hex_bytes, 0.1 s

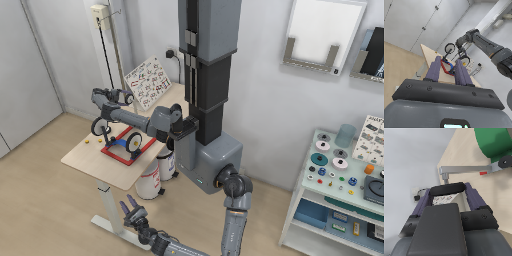R -455 1148 1627, 82 43 37, -26 87 -42, 80. L -323 1158 798, -59 -14 80, 74 -49 46, 36. Base. Camera 2228, 0 66 75, 100 1 0

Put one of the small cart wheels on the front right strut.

8268018158027F37FB00C8008008008008008009EB800800800
